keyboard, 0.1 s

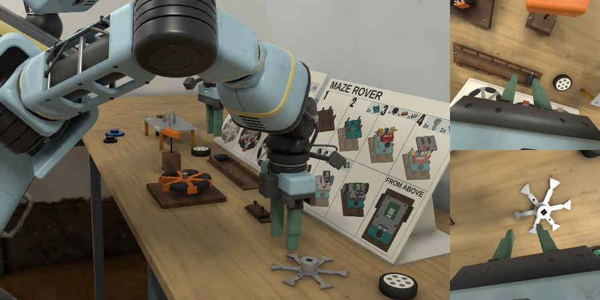R 108 380 866, 0 100 0, 36 0 -93, 46. L -24 328 1437, -1 100 -1, -47 1 88, 31. Base. Camera 430, 0 26 97, 100 -2 0

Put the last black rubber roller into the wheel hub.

L> d6 f12 w11 e2
